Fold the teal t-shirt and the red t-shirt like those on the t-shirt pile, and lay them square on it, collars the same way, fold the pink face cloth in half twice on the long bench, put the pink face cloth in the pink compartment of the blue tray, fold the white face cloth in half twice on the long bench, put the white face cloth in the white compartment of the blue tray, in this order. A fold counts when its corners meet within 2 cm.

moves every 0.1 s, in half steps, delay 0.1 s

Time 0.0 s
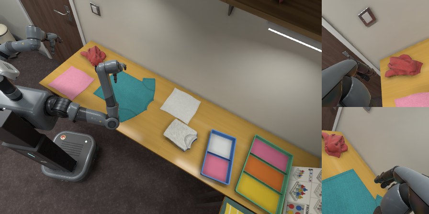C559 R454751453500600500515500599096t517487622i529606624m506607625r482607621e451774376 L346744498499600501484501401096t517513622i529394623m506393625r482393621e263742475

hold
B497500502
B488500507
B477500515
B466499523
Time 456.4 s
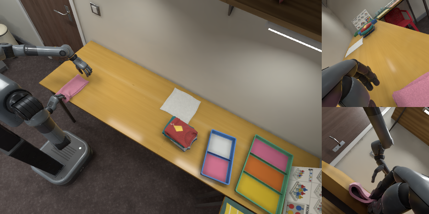C559 R341821443533561572525421556000t516536625i524553626m506553626r487549622e381777341 L377805494511599496410512542045t517484623i526423625m506423625r485423621e270741479

L456478542504504511500
L458480537503502509500e483474513
L467486525503502508500
L478490516502502506500
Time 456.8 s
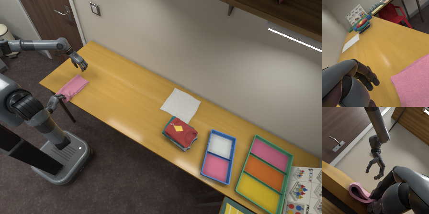C559 R341821443533561572525421556000t516536625i524553626m506553626r487548621e381777341 L367800503503600499410503544045t517484623i526423625m506423625r485423621e266736481

L490494508
hold
hold
hold
R501494502 L494500502500498500500
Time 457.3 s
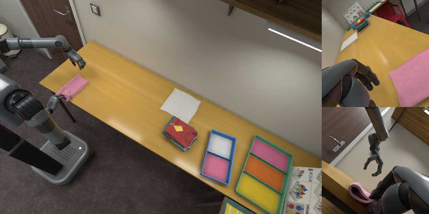C559 R341821443533561572525421556000t516536625i524553626m506553626r487549621e381777341 L364799506501600500411501545045t517484623i526423625m506423625r485423621e265734482

R503482503498500501500 L487500505
R504468505 L477500513500496500500
R503460508496500501500 L466502519500496500500
R503458509 L459504521500494500500
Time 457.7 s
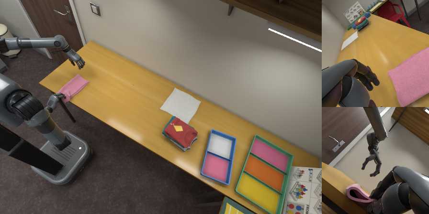C559 R341817444533562571525422557000t516537625i524553626m506553626r487548621e382777340 L361799507501600500410501544045t517484623i526423625m506423625r485423621e262734482

R505460509496500501500 L452506520500492500500
R506464511495500504500 L449502523500492500500
R505468513493500505500 L448500526500492500500
R506470517489500504500 L446500526500492500500
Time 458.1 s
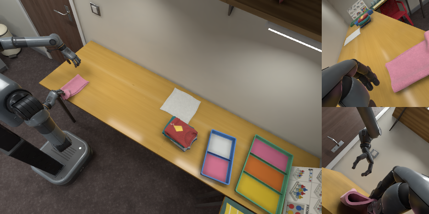C559 R342809446532565569527424560000t516537625i524553626m506553626r487548621e383776337 L351799512501600500408501539045t517484623i526423625m506423625r485423621e254733481

R509472520487500505500 L447502524500494500500e464486496
R512474521486500507500 L455502523500494500500
R514478520484500508500e494502502 L463502520
R515480522482500509500e492504507 L473502514500496500500
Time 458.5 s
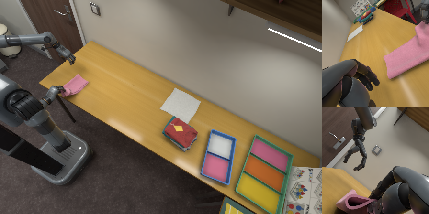C559 R344803450529573562530431566000t516536625i524553626m506553626r487548621e382776337 L340800517501600501406501534045t517484623i526423625m506423625r485423621e247731480

R516480526482502509500e487506511 L482502509
R517480528479502508500
R517482530479502508500 L498500501
R520486531480502509500
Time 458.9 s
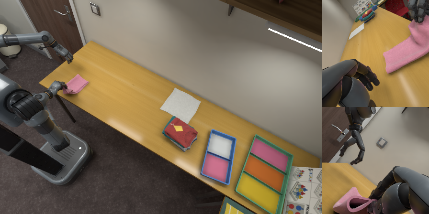C559 R347800455524582551534443575000t516536625i524553626m506552626r487548621e379777339 L336800519501600501405501532045t517484623i526423625m506423625r485423621e244731479

R521488533478502510500
R519488535476502511500
R519488535476504511500
R517490534479504512500e486510554
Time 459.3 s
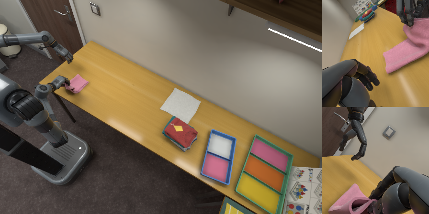C559 R351797461518591537539459583000t516536625i524552626m506552626r487548621e375779346 L336800519501600501405501532045t517484623i526423625m506423625r485423621e244731479

R517494534479502512500t507543477e503506561
R519498534476502511500e518500568
R521502533476502511500e525494569
R521504535476502511500e527490569
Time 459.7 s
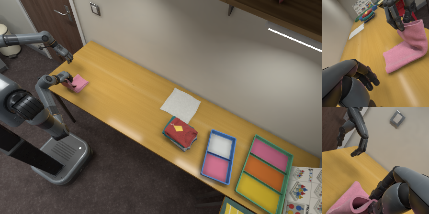C559 R355797468511597520543477587000t516536625i524552625m506552626r487548621e375781358 L336800519501600501405501532045t517484623i526423625m506423625r485423621e244731479

R523508534475502513500e529486568
R523510534475502513500e530482566
R522510532477504513500e529480562
R521508528481502511500e531478555
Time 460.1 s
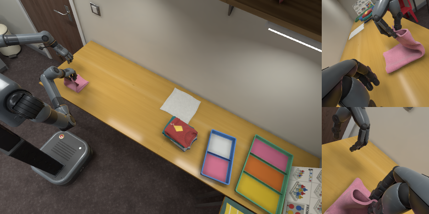C559 R359798475502600502546497589000t516536625i524552625m506552626r487548621e381778373 L336800519501600501405501532045t517484623i526423625m506423625r485423621e244731479

R517506524482502509500e532478546
R514504516488502507500e525482533
R508504510493500505500e516488522
R503504503496500501500e508494510
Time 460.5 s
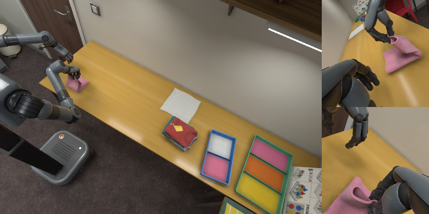C559 R362800480495599489547512587000t516536625i524552625m506552626r487548621e387773383 L336800519501600501405501532045t517484623i526423625m506423625r485423621e244731479

R500500500498500501500e503496503
hold
hold
hold
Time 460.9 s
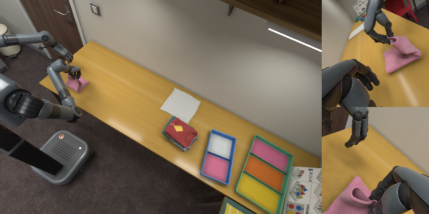C559 R363800480494599487547514587000t516536625i524552625m506552626r487548621e388772384 L336800519501600501405501532045t517484623i526423625m506423625r485423621e244731479

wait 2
R503502503498500501500
R506506504494500502500
R508510510493500505500
R507514514489500506500
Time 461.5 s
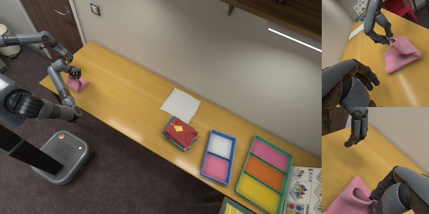C559 R363801480493599486547516587000t516536625i524552625m506552626r487548621e388772385 L336800519501600501405501532045t517484623i526423625m506423625r485423621e244731479

R509516518488500507500e503488526
R511518517488500507500e510484528
R514518516488500507500e513484525
R513518512488500507500e510484522
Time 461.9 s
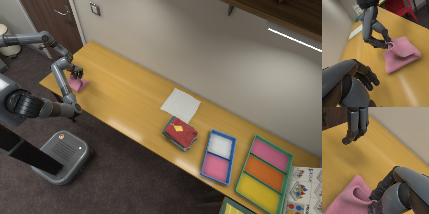C559 R365805484489597477546525585000t516536625i524552625m506552626r487548621e388770390 L336800519501600501405501532045t517484623i526423625m506423625r485423621e244731479

R510518509489500506500e504488518
R505518509491500505500e500490517
R503520508489500506500e502490516
R505518507489500506500e507486519
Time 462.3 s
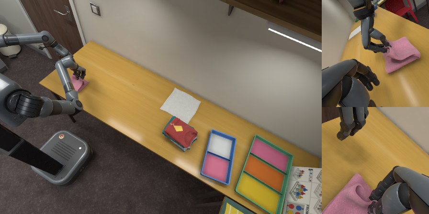C559 R367809486484594469544534583000t516536625i524552625m506552626r487548621e390767394 L336800519501600501405501532045t517484623i526423625m506423625r485423621e244731479

R507520506489500506500e508486516
R508520505491500505500e508486516
R506518504491500505500e508486516
R504512505493500505500e510486516
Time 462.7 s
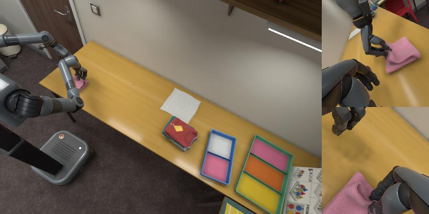C559 R368813487480590462543543580000t516536625i524552625m506552625r487548621e391764398 L336800519501600501405501532045t517484623i526423625m506423625r485423621e244731479

R501508504495500504500e509486512
R501506502e509488507
R502504499498500501500
hold
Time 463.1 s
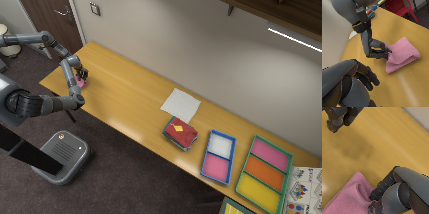C559 R368815488478588459541547578000t516536625i524552625m506552625r487548621e393761400 L336800519501600501405501532045t517484623i526423625m506423625r485423621e244730479

R500498500
hold
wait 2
R501500502
R503500503496500501500
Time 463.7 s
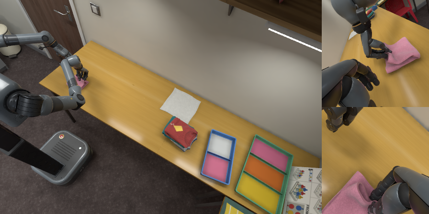C559 R369815488478588458541547578000t516536625i524552625m506552625r487548621e393761401 L336800519501600501405501532045t517484623i526423625m506423625r485423621e244731479

R504502505494500502500
R504502505493500505500
R504502505493500505500
R505500507493500505500e506484517
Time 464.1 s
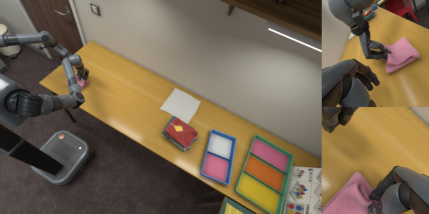C559 R369815488476586455540551576000t516536625i524552625m506552625r487548621e392760403 L336800519501600501405501532045t517484623i526423625m506423625r485423621e244731479

R504500505e510484516
R506502504496502501500e509486512
Re505492507
hold
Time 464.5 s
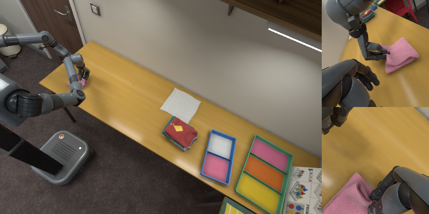C559 R370816489474584452540555574000t516536625i524552625m506552625r487548621e393757406 L336800519501600501405501532045t517484623i526423625m506423625r485423621e244731479

hold
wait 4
R503500501
R503500503
R501498504t507543478
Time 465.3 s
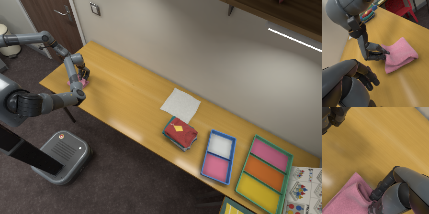C559 R370816490474584452540554574000t516536625i524552625m506552625r487548621e394756406 L336800519501600501405501532045t517484623i526423625m506423625r485423621e244731479

R501498504t505534485i499483492m500491495r500502500
R502498506t503518494i499493497m500497498r500504500
R503496508t501501498i501508500m500507499r499510500
R505494509t501504499i500501499m500501499r500504500
